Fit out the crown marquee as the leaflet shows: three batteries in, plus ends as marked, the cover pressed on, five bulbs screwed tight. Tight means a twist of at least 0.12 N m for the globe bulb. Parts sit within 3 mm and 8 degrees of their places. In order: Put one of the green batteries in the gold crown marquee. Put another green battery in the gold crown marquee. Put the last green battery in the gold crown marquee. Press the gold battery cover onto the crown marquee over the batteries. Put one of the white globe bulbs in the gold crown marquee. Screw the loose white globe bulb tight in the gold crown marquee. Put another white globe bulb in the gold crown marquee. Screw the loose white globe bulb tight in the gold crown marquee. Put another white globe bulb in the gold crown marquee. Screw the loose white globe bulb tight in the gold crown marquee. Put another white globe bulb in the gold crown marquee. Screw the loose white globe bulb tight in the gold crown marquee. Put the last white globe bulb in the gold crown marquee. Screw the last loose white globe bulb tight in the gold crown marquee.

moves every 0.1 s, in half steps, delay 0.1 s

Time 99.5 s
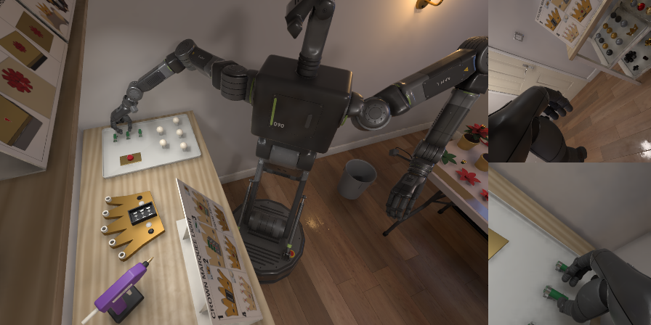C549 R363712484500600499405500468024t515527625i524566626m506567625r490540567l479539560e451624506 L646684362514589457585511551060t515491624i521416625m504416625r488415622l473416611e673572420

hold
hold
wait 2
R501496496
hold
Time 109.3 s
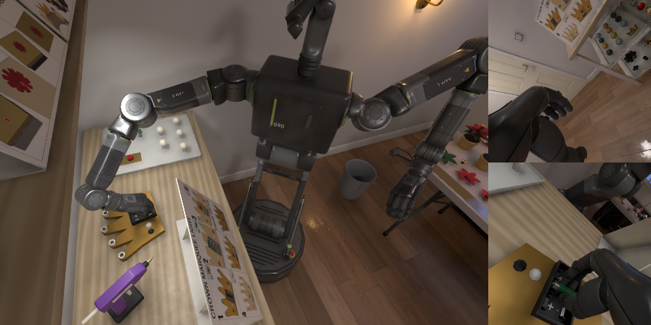C549 R415713371501600500589499546009t515534624i524557626m506558624r490543556l478542551e423627413 L646684362514589457585511551060t515491624i521416625m504416625r488415622l473416611e673572420

Rt502513496m500493497
R500500500t501507498i499496499m500497499
R500502500t499500500i500501500m499500500
R500502500500500502500t499499500i500501500m499501500
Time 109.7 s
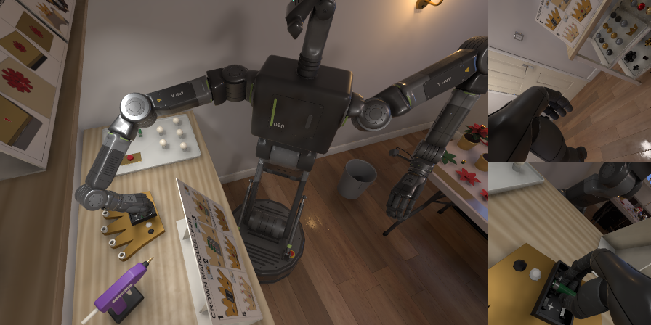C549 R415713371501600500589499545010t516533625i524558626m507558624r490543556l478542551e423627413 L646684362514589457585511551060t515491624i521416625m504416625r488415622l473416611e673572420

Rt500499500i500502500m500503500
Ri500502500
R500500498
Rt500500499
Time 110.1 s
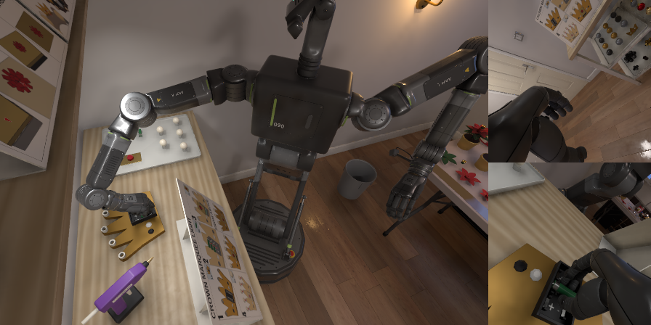C549 R415713371500600500589499545014t516531625i524560626m506560624r490543556l478542551e423627414 L646684362514589457585511551060t515491624i521416625m504416625r488415622l473416611e673572420

hold
R500494500
R502486500
R502480498
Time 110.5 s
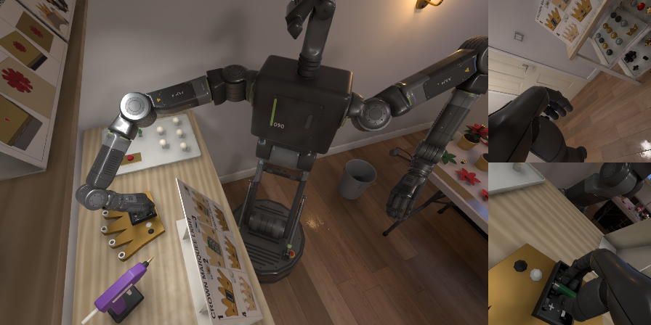C549 R415713371500600501589499545015t516531624i524560626m506561624r490543556l478542551e423626415 L646684362514589457585511551060t515491624i521416625m504416625r488415622l473416611e673572420

R500480498i500502500r500499502l500499501
R496484499m500501501r500498506l501497503
Rr500499505l501498505
Rm500501501r500499503
